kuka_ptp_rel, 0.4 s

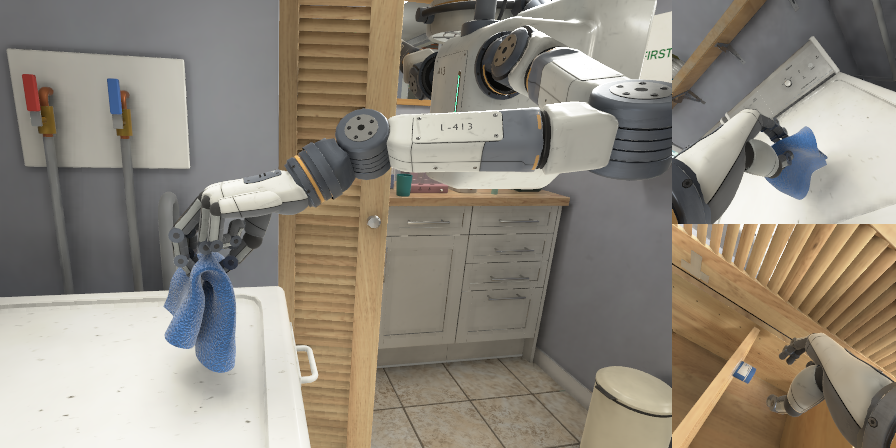R joints -19 121 -48 114 72 69 -75, 399 -345 1170, 99 -3 -12, 3 100 -1, 59, tips 15 10 124, 24 84 126, 6 83 125, -10 40 66, -22 39 59. L joints 19 71 -31 106 29 -37 49, 520 334 1078, 37 2 -93, -93 -3 -37, 11, tips 16 -41 122, 23 -67 124, 6 -67 124, -10 -43 56, -22 -42 51. Torso joints 739. Camera 471 789 1256, -19 -95 -26, -98 19 4

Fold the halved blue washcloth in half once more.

R: GRIP(59.3)
L: PTP_REL {A1 0.20, A2 -0.17, A3 -0.01, A4 -0.04, A5 0.05, A6 -0.41, A7 -0.19}
L: GRIP(0.5)
